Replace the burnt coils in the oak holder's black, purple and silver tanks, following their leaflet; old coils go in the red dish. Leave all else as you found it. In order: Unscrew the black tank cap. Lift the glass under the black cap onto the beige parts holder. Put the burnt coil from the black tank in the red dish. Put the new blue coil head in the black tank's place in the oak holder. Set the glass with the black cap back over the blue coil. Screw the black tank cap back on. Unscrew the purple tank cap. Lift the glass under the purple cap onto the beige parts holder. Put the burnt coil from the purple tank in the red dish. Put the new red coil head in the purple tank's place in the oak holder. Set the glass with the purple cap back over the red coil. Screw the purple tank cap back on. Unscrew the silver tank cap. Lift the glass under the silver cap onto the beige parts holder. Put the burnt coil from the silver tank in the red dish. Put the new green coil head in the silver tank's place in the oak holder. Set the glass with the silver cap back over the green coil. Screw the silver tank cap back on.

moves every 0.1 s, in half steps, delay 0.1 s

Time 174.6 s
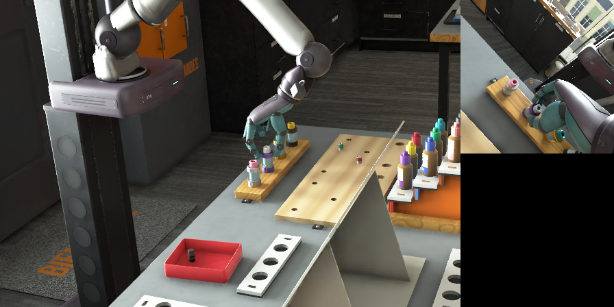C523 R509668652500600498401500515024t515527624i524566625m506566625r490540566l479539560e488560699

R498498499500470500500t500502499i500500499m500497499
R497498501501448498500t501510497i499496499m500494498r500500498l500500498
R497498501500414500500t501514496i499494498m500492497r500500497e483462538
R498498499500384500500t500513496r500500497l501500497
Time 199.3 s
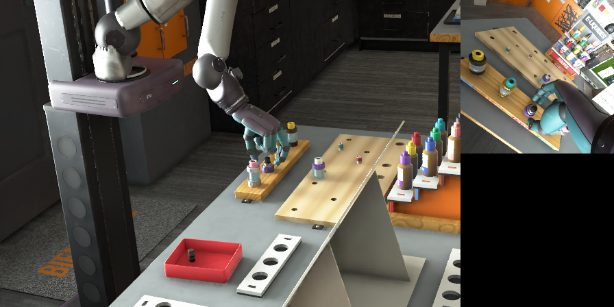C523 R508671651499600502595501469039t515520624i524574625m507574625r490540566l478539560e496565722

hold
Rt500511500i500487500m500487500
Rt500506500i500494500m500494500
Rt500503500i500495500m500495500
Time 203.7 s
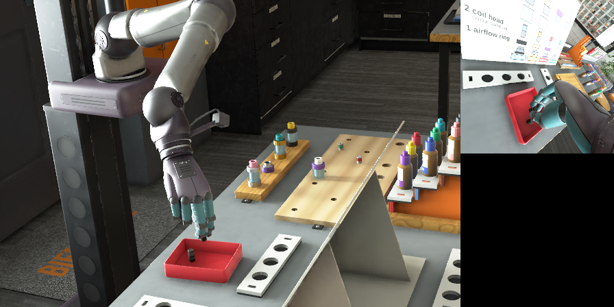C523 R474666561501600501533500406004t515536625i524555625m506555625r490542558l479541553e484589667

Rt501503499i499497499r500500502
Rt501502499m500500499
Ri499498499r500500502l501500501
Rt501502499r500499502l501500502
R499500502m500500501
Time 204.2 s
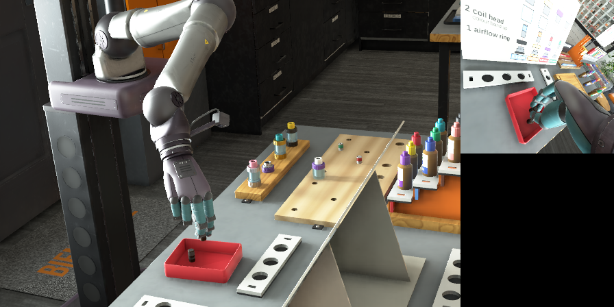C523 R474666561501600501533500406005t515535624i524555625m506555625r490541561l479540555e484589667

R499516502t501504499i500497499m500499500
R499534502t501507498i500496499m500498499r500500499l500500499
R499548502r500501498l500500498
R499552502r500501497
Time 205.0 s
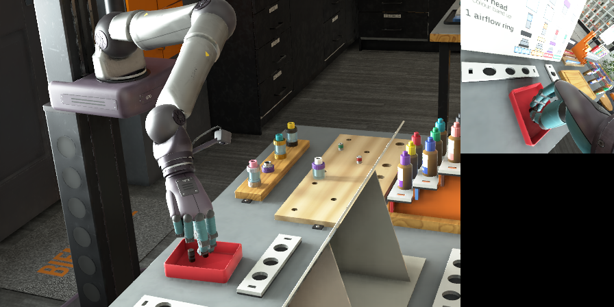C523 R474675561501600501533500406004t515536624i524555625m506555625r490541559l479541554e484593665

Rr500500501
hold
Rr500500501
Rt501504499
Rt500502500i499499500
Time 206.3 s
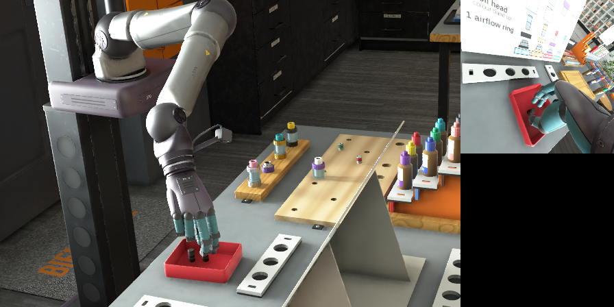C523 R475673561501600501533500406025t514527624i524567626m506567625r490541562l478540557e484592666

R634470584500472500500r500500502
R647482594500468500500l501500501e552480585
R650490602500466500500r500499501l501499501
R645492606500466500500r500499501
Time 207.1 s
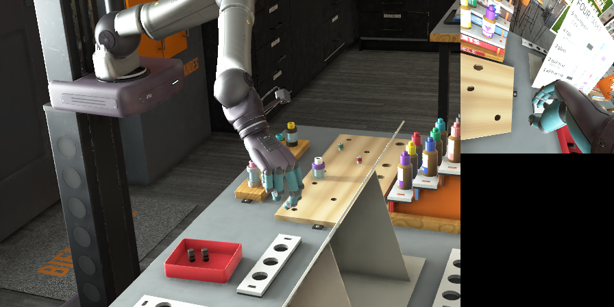C523 R516666589501600501562500421024t515527624i523567626m506566625r490540566l479539559e498583691

R609496649502464501500e520478603
R601496652502464501500e514476602
R597498655501466498500e508476600
R595498656501466498500e504480598
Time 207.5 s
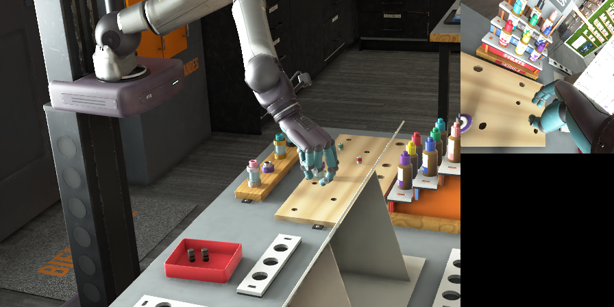C523 R534665612500600501576501435024t515527624i523567626m506566625r490540566l479539559e501579707

R591498654501466498500
R585498647500468500500
R578498635500470500500
R568500618502474501500
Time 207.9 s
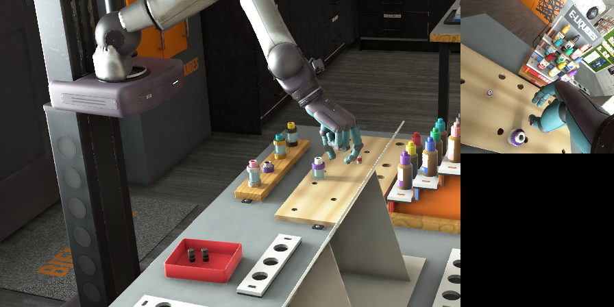C523 R550665636500600501587500450024t515527624i523567626m506566625r490540566l479539559e502576723

R557500598502478501500
R542508573502482501500e500508535
R525520546
R511524525501494498500
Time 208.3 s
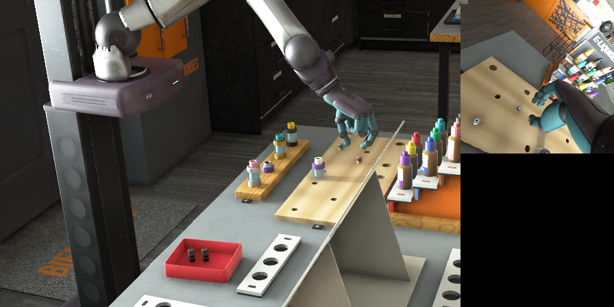C523 R560666653500600501592501462024t515527624i523567626m506566625r490540566l479539559e501575732

hold
hold
hold
hold
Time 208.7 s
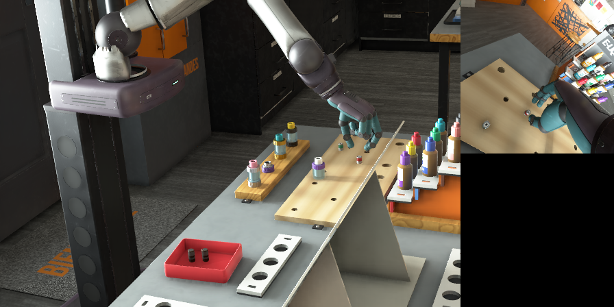C523 R562669656500600502593501464024t515527624i523567626m506566625r490540566l479539559e501576733

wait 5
R497500497
hold
hold
R496498498
hold
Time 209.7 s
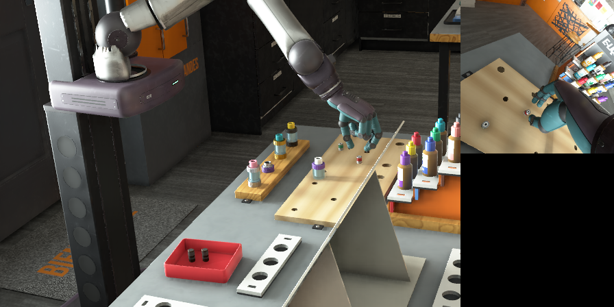C523 R561669656500600502593500464024t515527624i523567626m506566625r490540566l479539559e501577732

hold
R496508500
R495520502
R494532504
R494534504
R495530502
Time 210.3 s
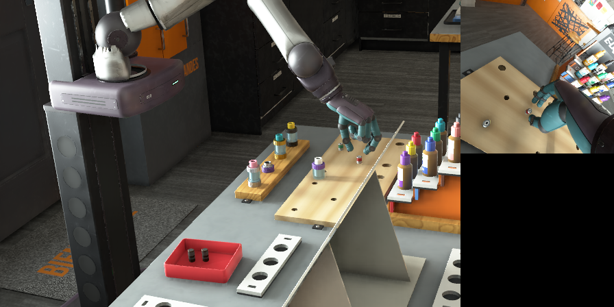C523 R561671656500600502593501464024t515527624i523567626m506566625r490540566l479539559e502578732

R496524500
R497518501
R497512501
hold
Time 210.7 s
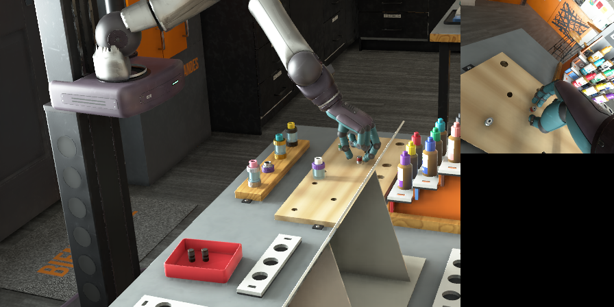C523 R561676656500600502593500464024t515527624i523567626m506566625r490540566l479539559e503580732

R498502499
hold
hold
hold
hold
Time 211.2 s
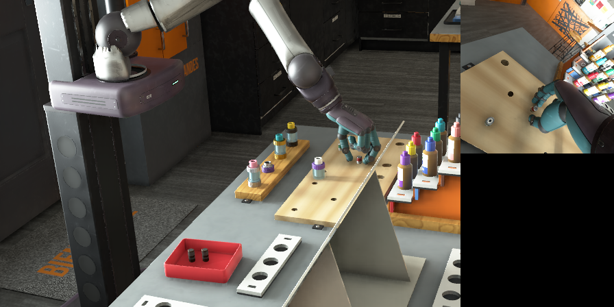C523 R561677657500600502593500464024t515527624i523567626m506566625r490540566l479539559e503580732

hold
Rt500505500i500494500m500495500
hold
Rt500505500i500493500m500495500
Rt500504500i500494500m500495500
Rt500504500m500495500
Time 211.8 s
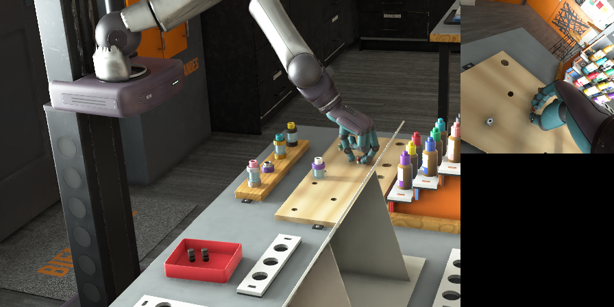C523 R561677657500600502593500464013t515533624i524560626m506561625r490540566l479539559e503580731

Rt500502499i500497499m500499499
Rt501508498i499496498m500496498r500500499l500500499
Rt502514495i499492497m499494497r500500497l500500497
Rt502516495i499491497m499492497l501500497
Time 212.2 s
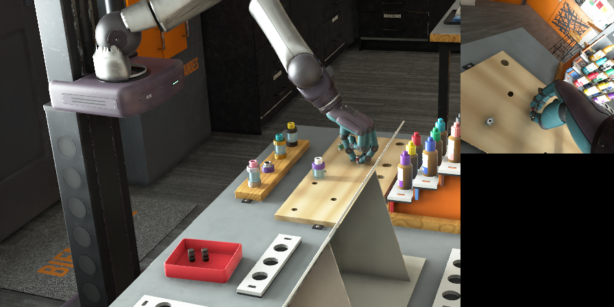C523 R561677657500600502593500464005t515537624i523556625m506557625r490540565l478539559e503580732

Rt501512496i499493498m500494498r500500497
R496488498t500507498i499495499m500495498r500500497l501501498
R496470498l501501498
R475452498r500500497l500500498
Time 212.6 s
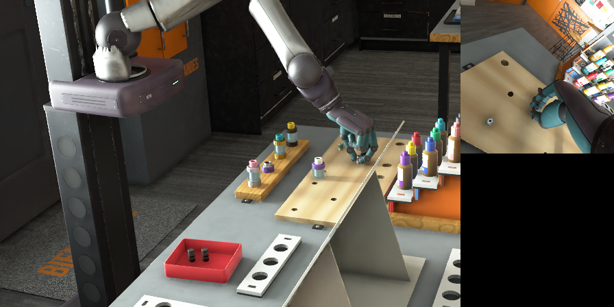C523 R561676657500600502593500464002t515538624i524554625m506557625r490540561l479540555e503580732

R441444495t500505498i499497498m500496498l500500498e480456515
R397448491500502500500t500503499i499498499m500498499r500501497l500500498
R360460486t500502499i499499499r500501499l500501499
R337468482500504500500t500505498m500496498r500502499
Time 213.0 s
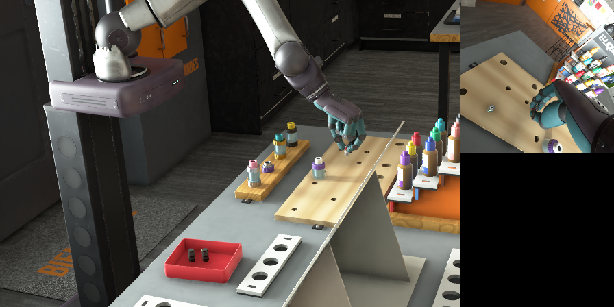C523 R551669656500600502593500464003t515537624i524554625m506557625r490541558l479540553e500574733

R329474481t500509497i499496498m500495497l500501499e472446490
R335476481t501512496i498494498m500493497r499501499e474454484
R350482483501502503500t501513496i498494498m500493497r499501499e480466480
R370488486m500492497r500501499e485474476
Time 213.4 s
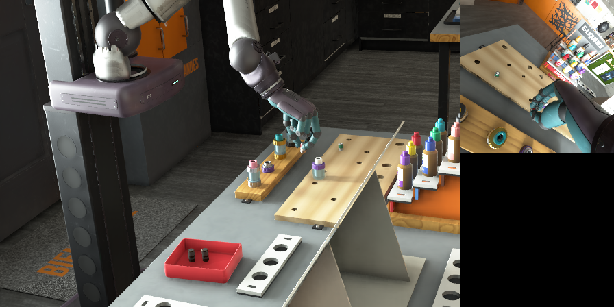C523 R526664653501600501593500462002t515538623i523554625m506557624r490542557l478541552e495564733

R393498490502502501500i499493497r500501499e493484473
R422508494m500491496
R453520497t500509497i499495498m500494497l500501499
R477524498t499505498i499498499m500496498r500500499
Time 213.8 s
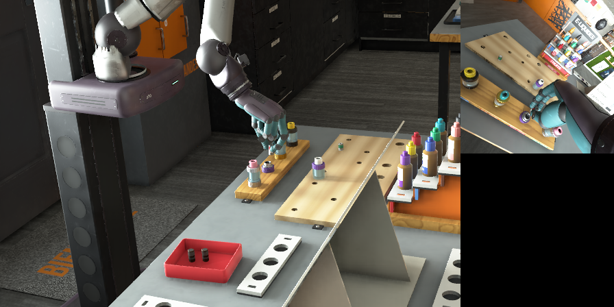C523 R510664652501600502592500461002t515538624i524553624m506556625r490543556l478541551e493561729

Rt499504499i499498500
Ri499498500
Rt500506498
R498500499t500505498
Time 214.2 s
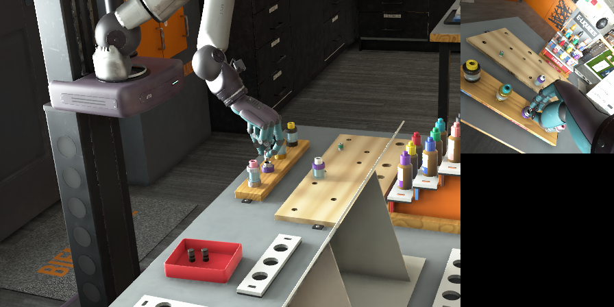C523 R508667652500600502592500461003t515537624i524554625m506557625r490543556l478542551e495563727

Rt500503499i499499500m500497499r500500501l501499501
Rt499502500m500498499r500499502l501499502
Rr500499503l501499503
Ri500499499r500499503
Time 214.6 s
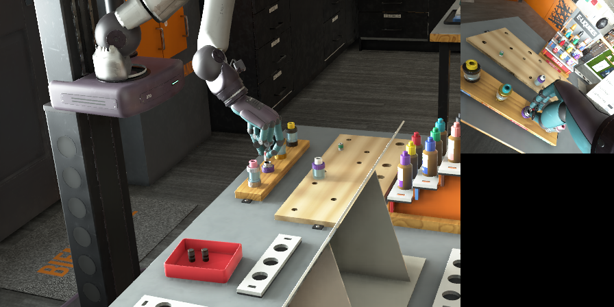C523 R508667651500600502592501461004t514536624i523554626m506557625r490542557l479541552e495563727

Rl500499502
Rt500502499i500500499
Rt500501499m500499499r500499501l500499501
Rr500499502l501500502
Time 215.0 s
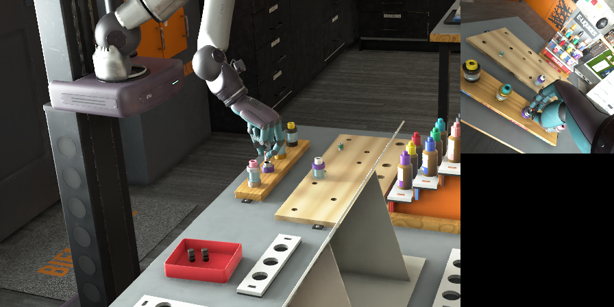C523 R508667651500600502592501461004t514536624i524555625m506557625r490542560l478540554e495563727

R500500500t500504499i500498500m500498499
R502502501t501508498i499496500m500496499r500501500l500500499
R502506501t501511497i499495499m500494498r500501497l500500498
R499508502t501510497
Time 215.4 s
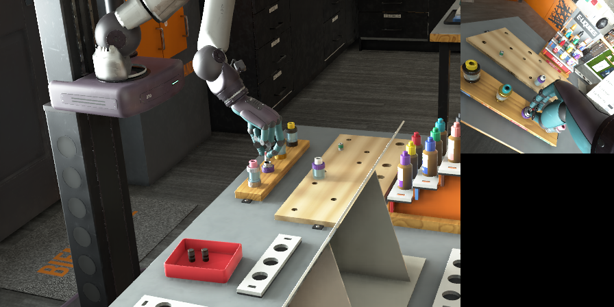C523 R508667652500600502592501461004t515537624i524554626m506557625r490541561l479540555e495563727

R497510501t501507498m500495498r500501497l501501498
R497512501t500505499i499497499m500496499
R497512501t500503499i499498499m500497499l500501499
R497512501i499499499r500500501l500500501
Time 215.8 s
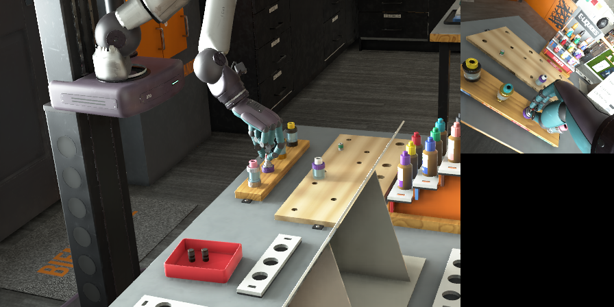C523 R508669652500600502592501461004t515536624i524554626m507556625r490542558l479541553e495564726

R496512500
R496512500t500503499i500499500m500498499r500499502l500499502
R496510498r500499502
Rt500502500r500499502l500499502
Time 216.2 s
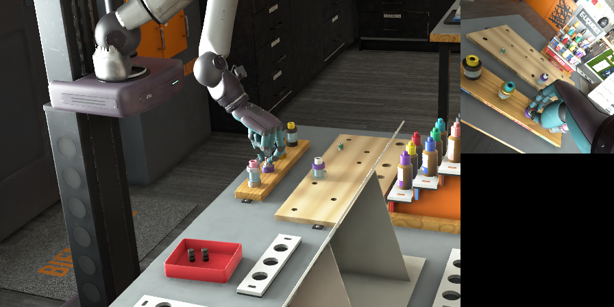C523 R508671652500600502592500461005t515536624i524555626m507556625r490542560l478540554e496565726

Rm500499500r500499502
Rr500500502l501500502
hold
Rr500500502
Rt500501500r500499500
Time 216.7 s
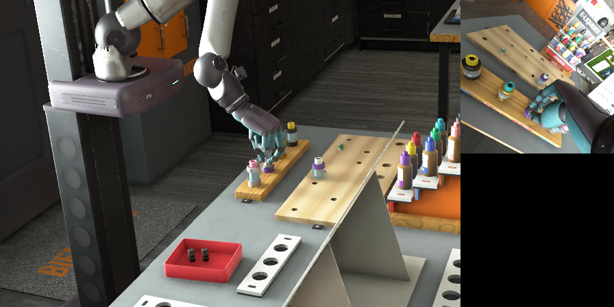C523 R508671652501600502592500461005t515535625i524554626m507556624r490541563l479540557e496565725

R497502501t500500499i500501500r500500499l500500499
Rt500498500i500502500m500502500
Rt500496500i500505500m500505500
R501490498500498500500t500490500i500512500m500512501r500500501l500500501
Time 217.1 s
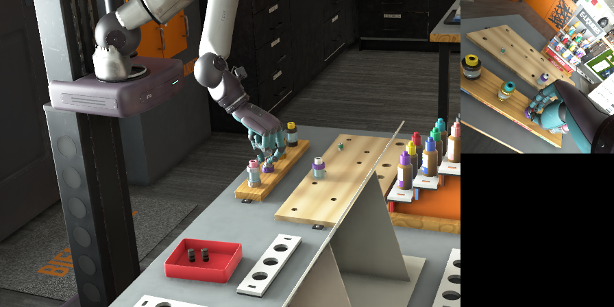C523 R508671652500600502592500461008t515533625i524556626m507556624r491541562l479540556e496565726

R509472495500494500500t500483500i500520500m500525501r500500502l500500502
R535458485500486500500t500487500m500520501e491486500
R569456472500474500500m500509500r499500502l500500502e499498487
R597464460500464500500m500500501e509514469
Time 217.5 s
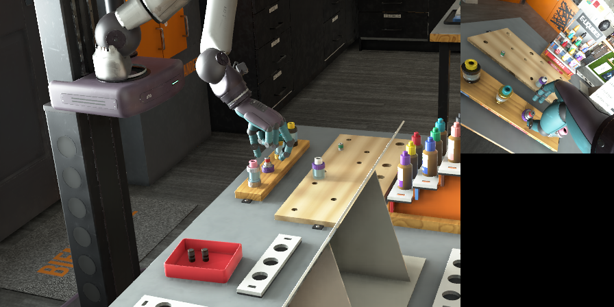C523 R511668651500600502594500465045t514517625i524575626m507579625r491541564l479540558e495564726

R609472457500458500500r500500502e516526455
R602480458500458500500m500498500l500499501
R591482464500462500500
R569492472500470500500
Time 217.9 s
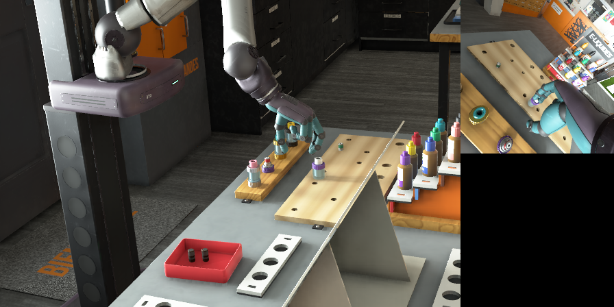C523 R528663644499600502599501486046t514516625i524576626m507577625r490541566l478539560e497567720

R548504480501480498500
R527512488499488497500
hold
R503504497
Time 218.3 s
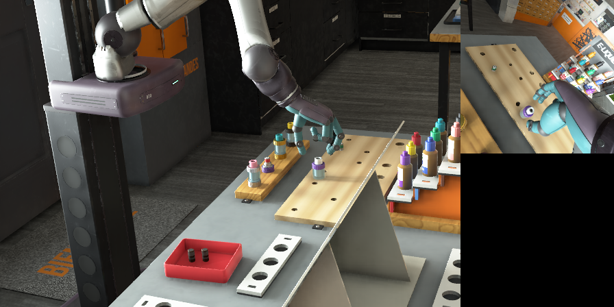C523 R536664641499600502600501498045t514516625i524576626m507577625r490541566l478539560e499571714

hold
hold
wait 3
R497510501
R497522501
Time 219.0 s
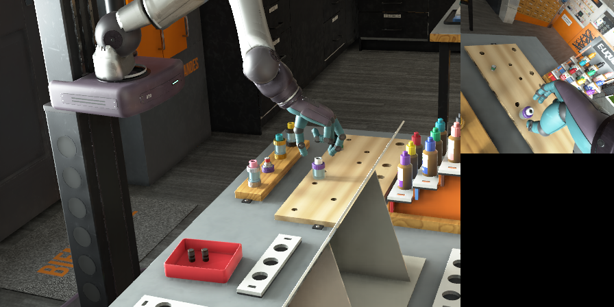C523 R536664641500600501600500498045t514516625i524576626m507577625r490541566l478539560e499571714

R497538501
R498546499
R498546499
R498542499
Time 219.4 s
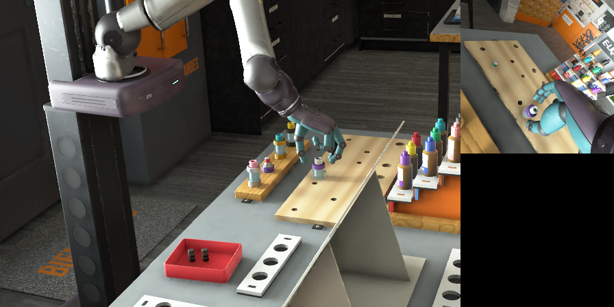C523 R536670641500600501600500498045t514516625i524576626m507577625r490541566l478539560e500574713

R497532501
R497522501
R498512499
R498506499
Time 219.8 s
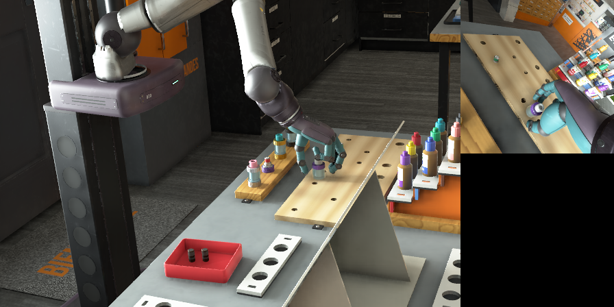C523 R536675641500600501600500498045t514516625i524576626m507577625r490541566l478539560e501577711

hold
hold
hold
Rt501513500i500487500m500488500
hold
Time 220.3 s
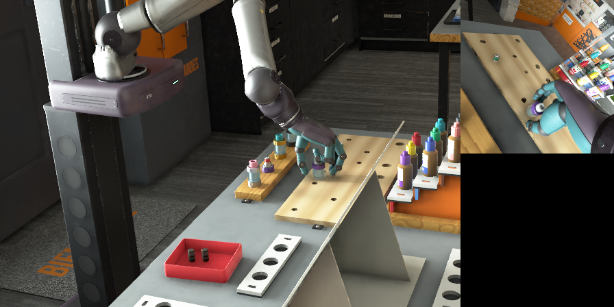C523 R536676641500600501600500498044t515517625i524576626m507576625r490541566l478539560e501577711

Rt500513499m500488500
Rt500506499i500495499m500495500
Ri499497499m500499499
Rt501510497i499494499m499496498r500500498l501501498
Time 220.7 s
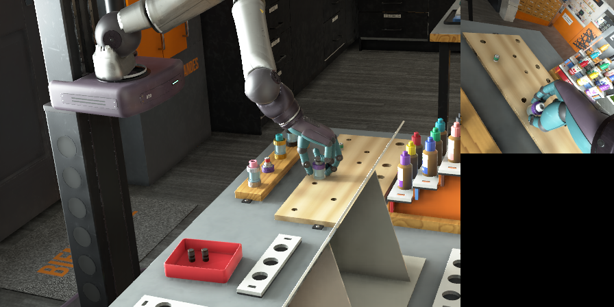C523 R536676641500600501600500498022t515527625i524564626m507565626r490541566l478539560e501577711

Rt502517495i498492498m499493497r500500497
Rt502517495i499491497m499492497l501500497
R492490503t501517495i499489497m500491497r500500497l501500497
R482474507500498500500r500500497e496488509
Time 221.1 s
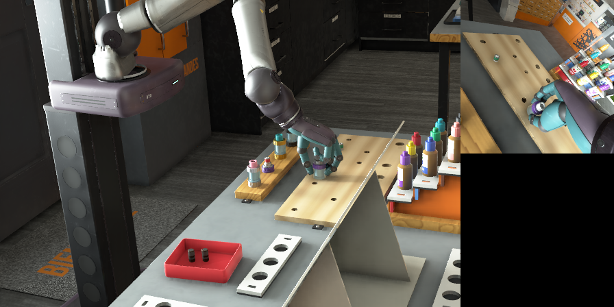C523 R536676641500600501600500498020t515529624i524564626m506564625r490541563l479539557e501577711

R458458516500494500500i498490497r500500497l500500498e488470517
R426448524500490500500t502518495r500500497l500500498e481456518
R400446532500486500500e476446515
R386452539502484501500r500501497l500501498e472444514
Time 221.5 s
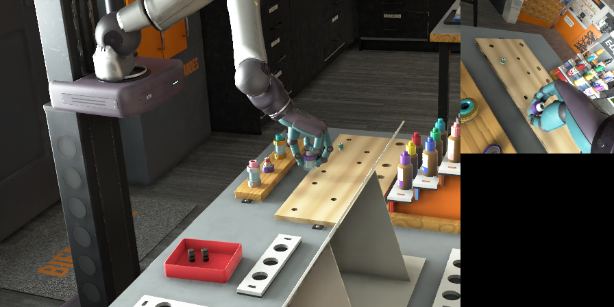C523 R530670643500600501600500502020t515529624i524563626m506564625r491541559l479540554e500573713

R390458541502484501500e474450510
R400468537502486501500
R423480529502488501500r499501499l500501499
R450498519
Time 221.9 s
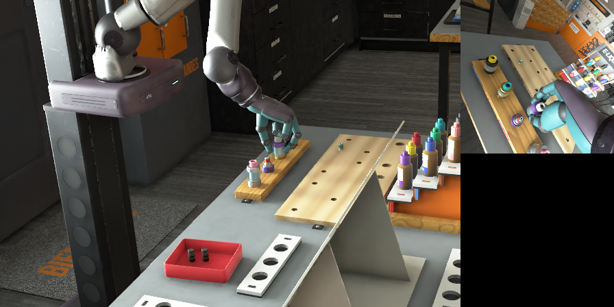C523 R513664649500600501600500510020t515529625i524563626m506564625r491541557l479541552e496565715

R472510509
Rt503518495r500501499l500501499
hold
R496500500
